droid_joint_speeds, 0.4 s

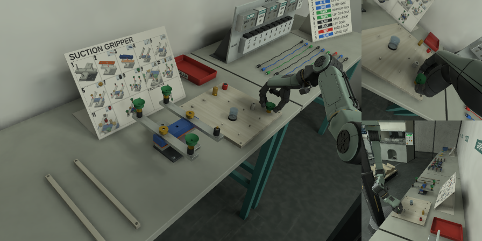R joints 118 19 81 32 -74 -54, -90 -571 32, 0 -7 -100, 41 -91 6, 29, tips 19 32 149, 31 81 150, 8 81 150, -13 48 79. Torso joints 749. Base. Camera 611 143 669, -32 -71 -62, -93 36 6

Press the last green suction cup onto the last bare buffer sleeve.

[0.00, 0.00, 0.04, -0.01, -0.03, 0.02, 0.79, 0.000, 0.003, -0.002, 0.000, -0.003, -0.001, 0.000, -0.002, -0.003, 0.000, 0.001, -0.010, 0.000, 0.000, 0.000, 0.000]
